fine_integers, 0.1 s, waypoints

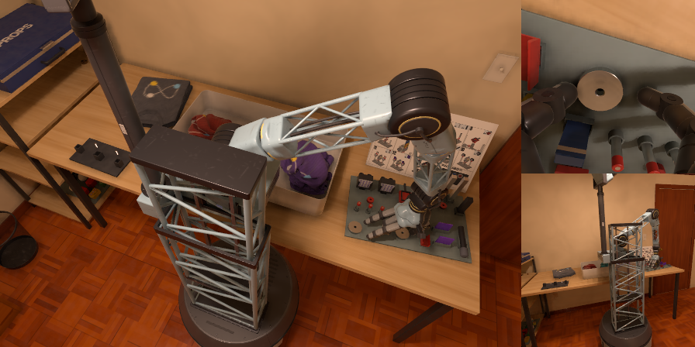R 255 -589 27, 0 0 -100, -34 94 0, 66, tips 0 -46 171, 30 124 157, 0 43 173, -30 125 157. Base. Camera -507 -310 1181, 57 22 -79, 36 -93 0
25516,-58895,2696,5453,-30920,36,6577,0,-4605,17138,3034,12428,15713,0,4302,17345,-3034,12462,15684,0,0,0

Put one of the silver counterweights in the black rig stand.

25128,-58135,2675,5452,-30917,34,6540,0,-4534,17167,3034,12454,15691,0,4402,17345,-3034,12399,15726,1,0,-7
